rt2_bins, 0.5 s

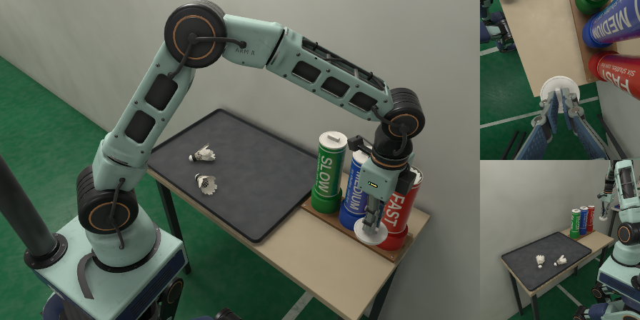R 346 -430 202, 0 -1 -100, 99 -16 0, 9. Camera -214 -517 845, 60 46 -66, 56 -82 -6

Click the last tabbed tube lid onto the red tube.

0 159 123 199 128 128 128 241
